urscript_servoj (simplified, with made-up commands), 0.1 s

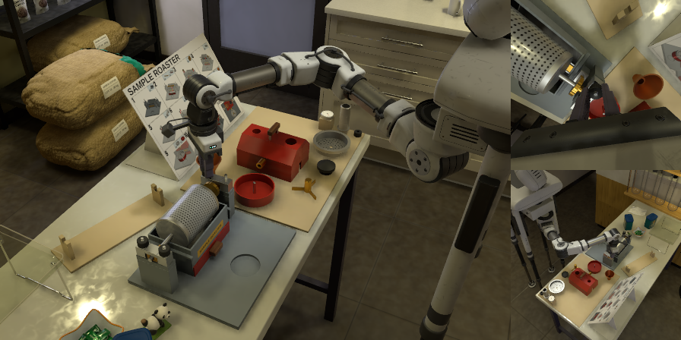R joints 25 101 -86 93 -79 93 9, 737 206 144, 0 1 -100, 86 -51 0, 22. Torso joints 685. Base. Camera 73 991 947, 43 -66 -62, -84 -55 0
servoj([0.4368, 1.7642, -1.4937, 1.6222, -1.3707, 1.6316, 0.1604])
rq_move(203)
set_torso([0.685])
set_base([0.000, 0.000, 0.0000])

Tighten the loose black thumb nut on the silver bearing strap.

servoj([0.4408, 1.7958, -1.5215, 1.6239, -1.3436, 1.6017, 0.6421])
rq_move(255)
